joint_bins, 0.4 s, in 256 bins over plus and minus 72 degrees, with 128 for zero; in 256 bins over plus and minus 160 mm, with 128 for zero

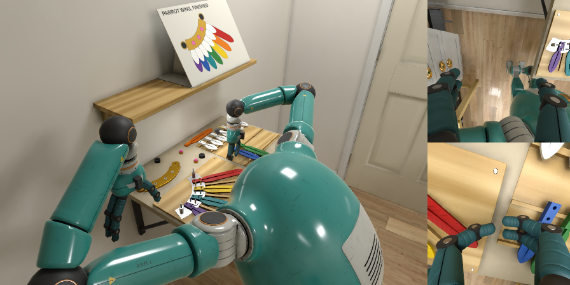R joints 83 104 -45 134 -78 83 -52, 384 -306 31, 1 2 -100, 29 -96 -2, 10, tips 0 -14 130, 12 13 131, -12 13 131. L joints 111 102 -27 130 -44 115 -19, 299 288 235, 0 0 -100, 0 -100 0, 126, tips 0 75 145, 12 -74 147, -12 -74 147. Torso joints 311. Base. Camera -172 605 774, 50 -69 -53, -82 -58 -2

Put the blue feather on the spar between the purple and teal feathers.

128 151 113 121 135 113 126 21 128 128 128 128 128 128 128 128 128 128 128 128 128 128 128 128 255 128 128 128 128 128 128 128 128 128 127 128 128 128
